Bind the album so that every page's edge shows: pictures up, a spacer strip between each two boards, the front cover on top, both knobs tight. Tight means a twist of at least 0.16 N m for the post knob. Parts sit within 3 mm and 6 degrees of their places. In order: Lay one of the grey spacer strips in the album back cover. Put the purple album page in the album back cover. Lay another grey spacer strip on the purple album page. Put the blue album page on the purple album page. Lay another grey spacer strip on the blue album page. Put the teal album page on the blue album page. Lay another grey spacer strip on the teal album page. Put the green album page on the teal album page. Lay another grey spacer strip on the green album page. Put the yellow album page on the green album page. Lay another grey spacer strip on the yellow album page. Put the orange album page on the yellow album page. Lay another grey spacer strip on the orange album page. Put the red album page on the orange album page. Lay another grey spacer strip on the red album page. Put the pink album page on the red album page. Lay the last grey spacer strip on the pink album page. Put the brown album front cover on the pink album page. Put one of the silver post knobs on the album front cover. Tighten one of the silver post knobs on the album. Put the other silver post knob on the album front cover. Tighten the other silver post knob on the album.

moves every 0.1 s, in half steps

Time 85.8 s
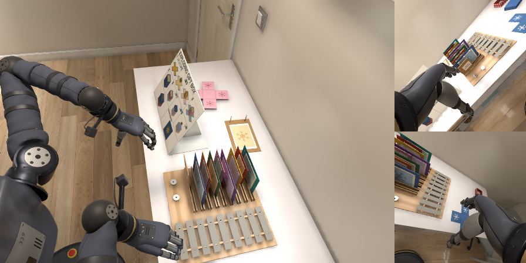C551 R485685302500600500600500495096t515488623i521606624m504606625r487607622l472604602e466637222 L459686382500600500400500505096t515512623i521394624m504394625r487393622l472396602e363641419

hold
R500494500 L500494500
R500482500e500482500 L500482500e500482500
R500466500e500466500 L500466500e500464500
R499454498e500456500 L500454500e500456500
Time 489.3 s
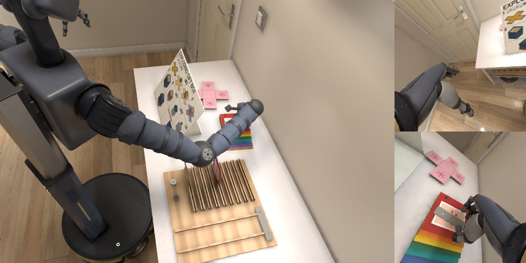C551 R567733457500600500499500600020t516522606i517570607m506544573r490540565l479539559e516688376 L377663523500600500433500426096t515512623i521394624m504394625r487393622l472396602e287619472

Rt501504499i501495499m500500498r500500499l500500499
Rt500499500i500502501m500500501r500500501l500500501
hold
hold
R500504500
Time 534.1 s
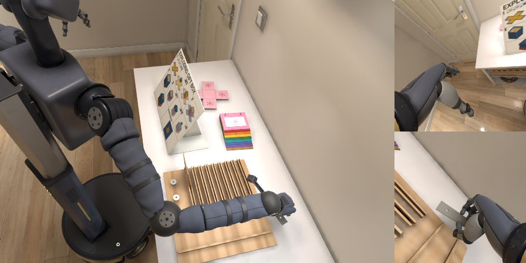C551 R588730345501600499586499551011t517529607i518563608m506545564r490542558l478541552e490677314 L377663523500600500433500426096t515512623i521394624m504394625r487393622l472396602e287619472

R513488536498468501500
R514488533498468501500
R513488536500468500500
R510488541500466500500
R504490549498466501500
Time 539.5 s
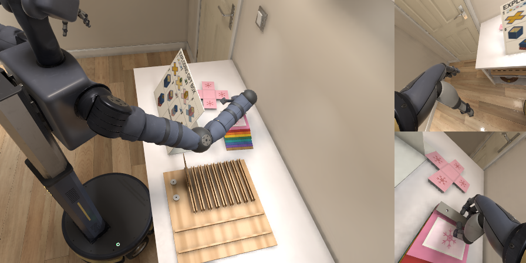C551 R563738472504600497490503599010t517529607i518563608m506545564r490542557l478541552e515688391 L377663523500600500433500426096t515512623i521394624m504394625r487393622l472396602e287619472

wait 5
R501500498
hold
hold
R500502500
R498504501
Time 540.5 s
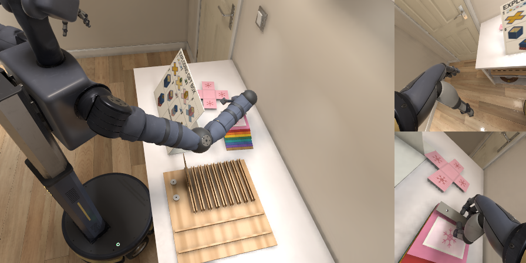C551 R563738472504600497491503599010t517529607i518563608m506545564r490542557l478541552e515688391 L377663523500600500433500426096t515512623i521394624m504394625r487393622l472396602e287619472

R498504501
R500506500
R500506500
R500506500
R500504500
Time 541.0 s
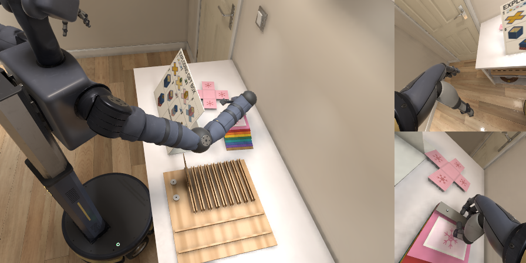C551 R563739472504600497491503599010t517529607i518563608m506545564r490542557l478541552e514689391 L377663523500600500433500426096t515512623i521394624m504394625r487393622l472396602e287619472

R500504500
R500504500
R500504500
hold
R500502500
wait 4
Rt500501499i501498499
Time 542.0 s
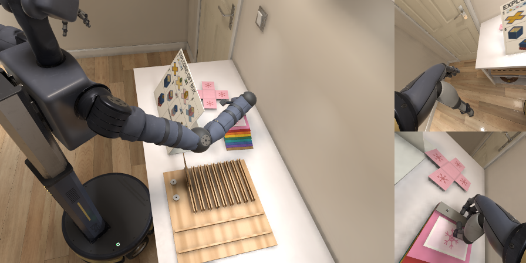C551 R563740472504600497491503600010t517529607i518563608m506545564r490542557l478541552e514689392 L377663523500600500433500426096t515512623i521394624m504394625r487393622l472396602e287619472

Rt500500501i500499500
R501502502t500498500i500501500
Rt499497500i499503500
R500502500t499495501i499505500
Rt499492501i499508500m500499502r500500502l500500502
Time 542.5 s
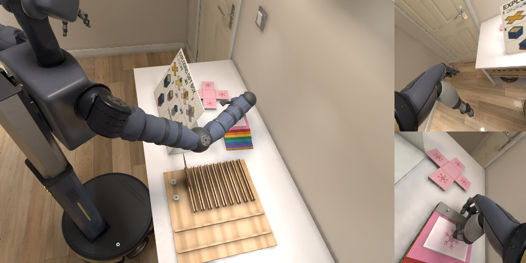C551 R563740473504600497491504599015t516526607i517566608m506545564r490542557l478541552e514689392 L377663523500600500433500426096t515512623i521394624m504394625r487393622l472396602e287619472

Rt500495500m500499505r500498503l500500503
Rt501498499m500499507r501497504l500500503
Rm500500506r500498504l501498504
Rm500500505r500499503
Rr500500502l501499503
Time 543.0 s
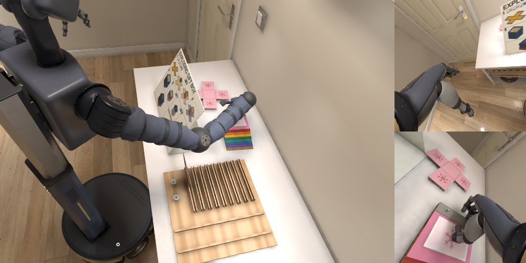C551 R563740472504600497491503599022t517521607i517572608m506543573r490540563l479539557e514689392 L377663523500600500433500426096t515512623i521394624m504394625r487393622l472396602e287619472

Rr500500502l500500502
Rr500500502
hold
R500496500r500501501
R500490500r500501501
R499478498
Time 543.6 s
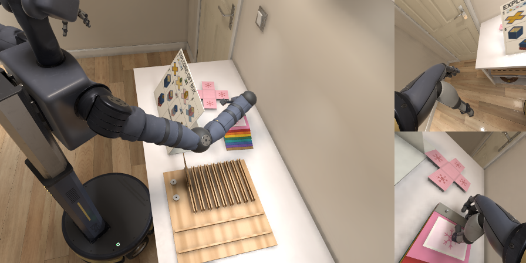C551 R563739472504600497491503599022t517521607i517572608m506543574r490540566l478539559e514689392 L377663523500600500433500426096t515512623i521394624m504394625r487393622l472396602e287619472

R499464498
R499456498
R500452500
R498460501
R498474501
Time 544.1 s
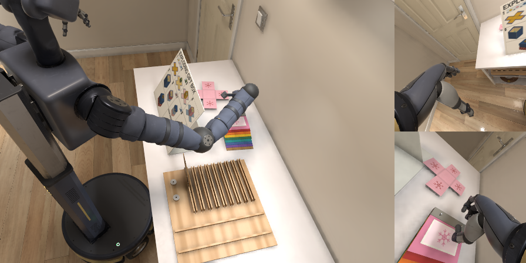C551 R563728472504600497491503599022t517521607i517572608m506543574r490540566l478539559e516686390 L377663523500600500433500426096t515512623i521394624m504394625r487393622l472396602e287619472

R500486500
hold
hold
hold
Rt500500501i500501502m500500501
Rt501495508i500508510m499501512
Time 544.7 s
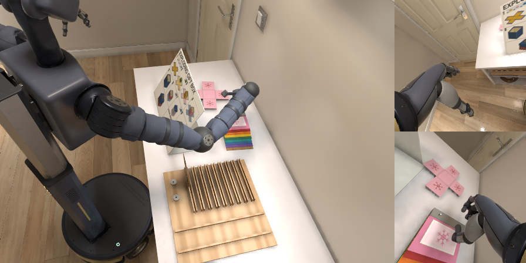C551 R563727472504600497491503599023t517521607i516573609m506543575r490540566l478539559e517686390 L377663523500600500433500426096t515512623i521394624m504394625r487393622l472396602e287619472

Rt501484516i501520517m498511532
Rt499473515i505528513m499540546
Rt501474508i507522505m501559537
Rt498483501m502544518
Ri503504500m502525502
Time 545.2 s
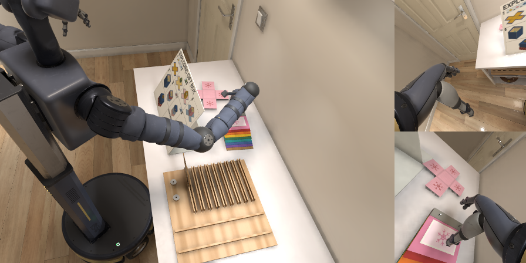C551 R563727472504600497491503599096t517489624i523605624m506598626r490540566l478539559e517686390 L377663523500600500433500426096t515512623i521394624m504394625r487393622l472396602e287619472

Rm500510499
hold
Rt499499500
Rm500501500
hold
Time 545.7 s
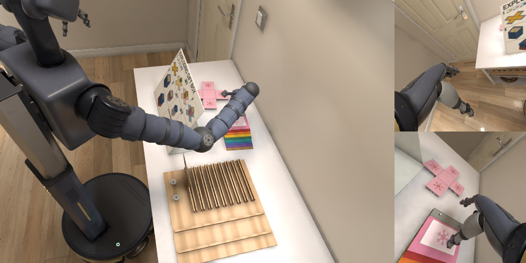C551 R563727472504600497491503599096t515487623i523604625m506606625r490540566l478539559e517686390 L377663523500600500433500426096t515512623i521394624m504394625r487393622l472396602e287619472

R501498496t500508501i500492500m500491500
R501496489501502502500t500514502i500488501m500488500
R503494476504504505500t500515501i500488500m500488500e504500472
R503490462509506510500i500489500m500488500
R504486443512510513500i500489500m500488500
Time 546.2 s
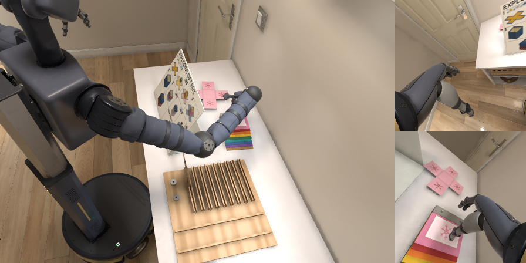C551 R563725466499600501494499600069t515505627i523588626m506589625r490540566l478539559e517686384 L377663523500600500433500426096t515512623i521394624m504394625r487393622l472396602e287619472

R506482427513514517500i500489500m500488500
R508478414516516520500t500501498i500489500m500488500
R510474405517516522500t500509500i500488500m500488500
R508474402517516522500t500512500i500488500m500488500
R508474402519516522500t500511500i500487500m500488500
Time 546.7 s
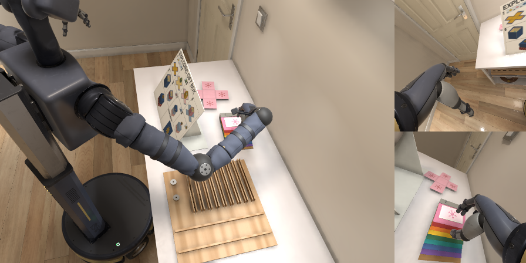C551 R565719443483597518510484598041t515514625i523569626m506570625r490540566l478539559e515688362 L377663523500600500433500426096t515512623i521394624m504394625r487393622l472396602e287619472

R505476405519516523500t500511500i500494500m500495500
R504474407519516523500t500511500i500495500m500495500
R499478411518518524500t500511500m500497500
R491484415517518522500t500501499i500497499m500498499
R483488422517516522500t500505499i500496499m500495499r500500498l501500499
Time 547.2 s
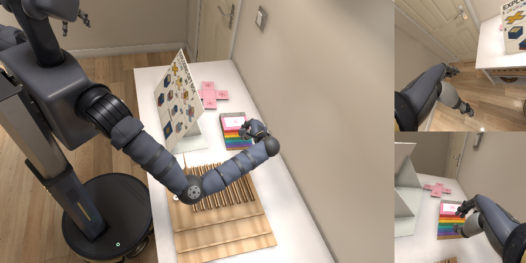C551 R564712420469587539531471591022t515526624i523562625m506563625r490540566l478539559e507688342 L377663523500600500433500426096t515512623i521394624m504394625r487393622l472396602e287619472

R478492427519516523500t500501500i500499500m501500500r500499500l501500500
R474496433519516523500t500506500i500499500m500499500r500500499l500500499
R469496432518516524500t500507498i500498499m500498499r500500497l500500497
R469494432518516524500t500501500i500501500m500500501r500500501l500500501
R469494430519516523500t500503500i500500499m500499500r500500501l500500501e441518461
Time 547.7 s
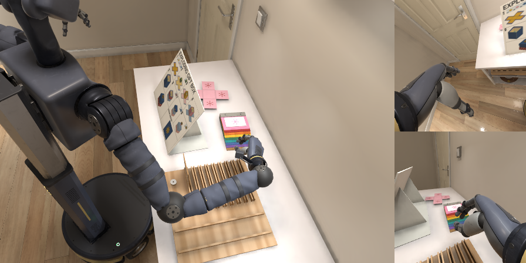C551 R556710402460570558551464578014t515532623i523560625m506561625r490540565l479539558e493693329 L377663523500600500433500426096t515512623i521394624m504394625r487393622l472396602e287619472

R469496430519516522500t500499501i500503501m500502501r500500502l500500502
R469498432517516522500
R471498431518516524500r500500501
R471498431519516523500
R471496431519516522500
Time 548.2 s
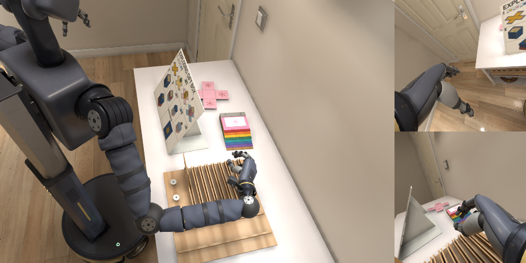C551 R548708384458550576570464562016t515532624i523562626m506562625r490540566l479539559e477699322 L377663523500600500433500426096t515512623i521394624m504394625r487393622l472396602e287619472

R469496432519516522500
R464496434519516523500e437508483
R458498435519516523500
R451500439519518522500
R441504449519518522500
